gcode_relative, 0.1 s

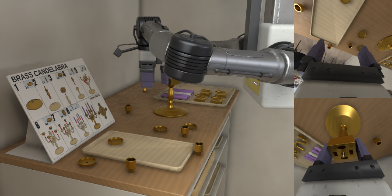R 383 -253 1012, 0 0 -100, 74 67 0, 65. L 466 130 1092, 0 0 -100, 0 -100 0, 94. Base. Camera 403 1200 1321, 6 -96 -26, -100 -6 1

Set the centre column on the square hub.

T1 G91 G1 X4.4 Y-11.0 Z10.5
